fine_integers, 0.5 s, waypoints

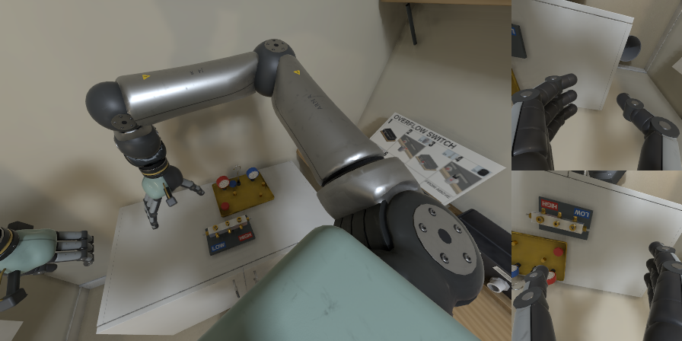R 483 -49 324, 0 0 -100, 0 100 0, 126, tips 0 -75 145, 23 74 147, 0 74 147, -23 74 147. L 501 212 318, 19 -4 -98, 19 98 0, 52, tips 0 36 145, 23 -34 147, 0 -34 147, -23 -34 147. Base. Head -39 46. Camera 118 -50 758, 54 -44 -72, -63 -77 0
48258,-4857,32395,-2,-31390,27,12610,0,-7533,14508,2303,7365,14673,0,7366,14673,-2303,7366,14673,50096,21218,31837,2877,29365,-291,5208,0,3588,14476,2303,-3362,14705,0,-3390,14657,-2303,-3377,14662,0,0,0,-6846,7966

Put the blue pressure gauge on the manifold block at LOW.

48364,-7012,31068,1309,-31633,-380,12505,0,-7083,14508,2303,6915,14673,0,6916,14673,-2303,6916,14673,50089,21251,31830,2874,29368,-307,5217,0,3554,14513,2303,-3376,14701,0,-3429,14639,-2303,-3382,14661,0,-2,-3,-6930,7978
